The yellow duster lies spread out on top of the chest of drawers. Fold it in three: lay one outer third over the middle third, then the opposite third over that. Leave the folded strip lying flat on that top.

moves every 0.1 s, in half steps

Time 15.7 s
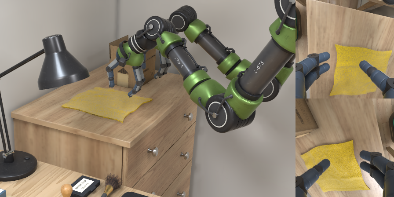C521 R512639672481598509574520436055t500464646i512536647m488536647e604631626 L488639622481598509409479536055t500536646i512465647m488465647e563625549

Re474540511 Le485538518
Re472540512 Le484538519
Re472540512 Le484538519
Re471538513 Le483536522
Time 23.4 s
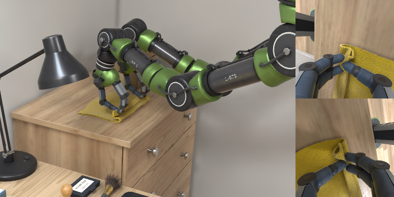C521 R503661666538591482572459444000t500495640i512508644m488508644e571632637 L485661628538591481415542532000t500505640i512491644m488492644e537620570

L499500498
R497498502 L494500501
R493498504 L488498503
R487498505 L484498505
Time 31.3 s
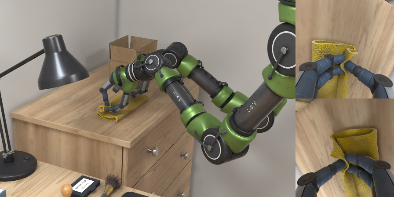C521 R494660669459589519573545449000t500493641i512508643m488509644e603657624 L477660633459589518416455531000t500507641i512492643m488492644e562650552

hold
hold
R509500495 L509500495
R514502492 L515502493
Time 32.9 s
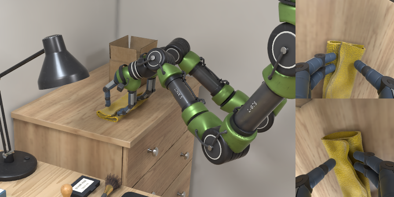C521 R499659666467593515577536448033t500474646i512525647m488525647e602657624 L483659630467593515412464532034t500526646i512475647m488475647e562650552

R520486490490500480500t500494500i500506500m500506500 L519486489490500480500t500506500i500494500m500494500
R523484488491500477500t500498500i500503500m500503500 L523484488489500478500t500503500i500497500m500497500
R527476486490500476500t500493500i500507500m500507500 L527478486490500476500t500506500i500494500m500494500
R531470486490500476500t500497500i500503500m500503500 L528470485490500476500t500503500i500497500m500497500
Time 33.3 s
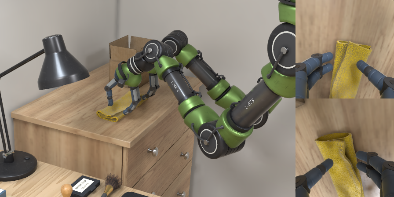C521 R503657665479597510581523446044t500469646i512530647m488530647e597654626 L487657628479597509409477534044t500531646i512470647m488470647e560647555

R530456491491504482500t500493500i500507500m500507500 L526456482491500482500t500507500i500493500m500493500
R529444499495508491500t500497500i500503500m500503500 L520442479495500491500t500503500i500497500m500497500
R530428503499510498500t500492500i500509500m500509500 L517428474499500498500t500508500i500491500m500492500
R533418504501512502500t500497500i500503500m500503500 L516418469501500502500t500503500i500497500m500497500
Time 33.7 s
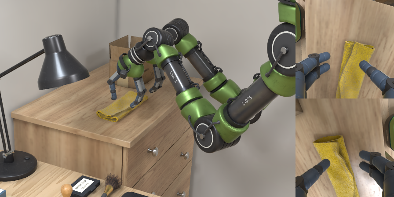C521 R508649664486599507580515443056t500463646i512536647m488536647e592652628 L490649625486599506407485535056t500537646i512464647m488464647e557645558

R534410505502514503500t500490500i500510500m500510500 L517410466t500510500i500490500m500490500
R534412505501514502500t500497499i500503499m500503499 L517412466501500502500t500503500i500497500m500496500
R529420506501512502500t500491499i500509499m500509499 L513422471501500502500t500509500i500491500m500491500
R526436505501510502500 L512436477
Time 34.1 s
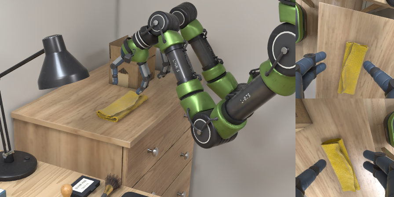C521 R513634665485599509576517437070t500456645i512543647m488543647e587648630 L493634620485599507408483534070t500544646i512457647m488457647e555642560

R515458502t500495500i500505500 L507460484
hold
R503492498 L502492496
R502498499
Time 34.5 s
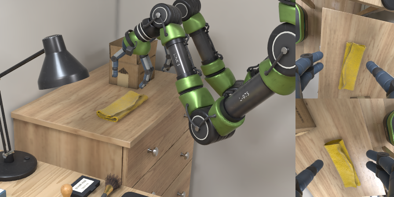C521 R515629666485598509574518435080t500451645i512548646m488548646e585646631 L494629618485599507408483534080t500549646i512452647m488452647e554641562

hold
hold
hold
hold
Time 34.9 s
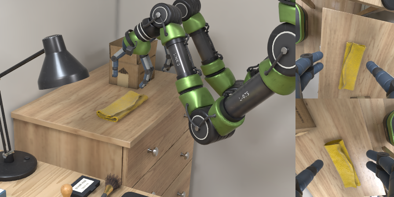C521 R515629666485598509574517435080t500451645i512548646m488548646e585646631 L494629618485599507408483534080t500549646i512452647m488452647e554641562

hold
hold
hold
hold
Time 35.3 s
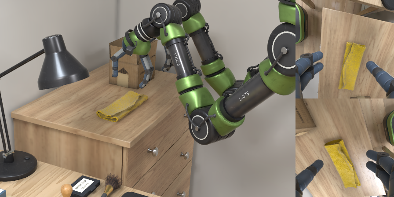C521 R515629666485598509574517435080t500451645i512548646m488548646e585646631 L494629618485599507408483534080t500549646i512452647m488452647e554641562

done
